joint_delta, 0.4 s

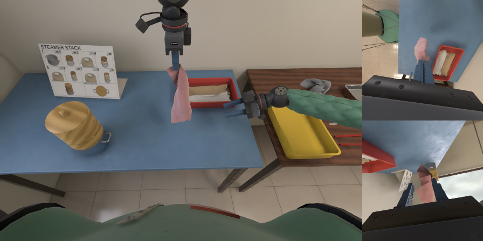R joints 53 71 -80 120 136 -37 -84, 578 -207 192, 0 91 -42, -100 0 0, 45. L joints 120 31 -113 124 108 -71 -5, 581 16 423, 0 0 -100, 100 0 0, 2. Torso joints 805. Base. Head 0 55. Camera 135 -4 753, 57 0 -82, 0 -100 0

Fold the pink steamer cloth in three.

L500500500500500500499498 B500500500
